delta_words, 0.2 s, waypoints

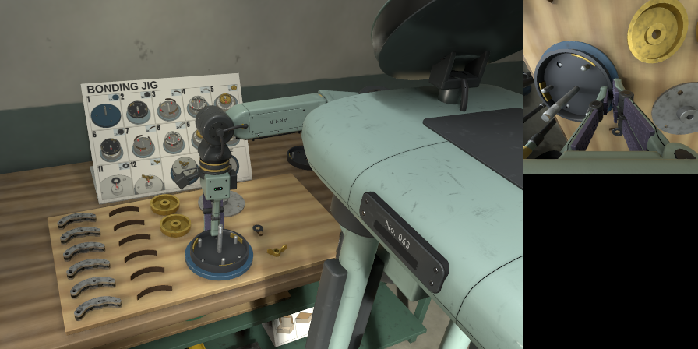R -52 676 864, 4 100 -9, -27 10 96, 6. Base. Camera 726, 4 52 85, 100 -8 0

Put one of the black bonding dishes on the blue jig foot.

R down 3 tipaway 0 open 14 B500500500
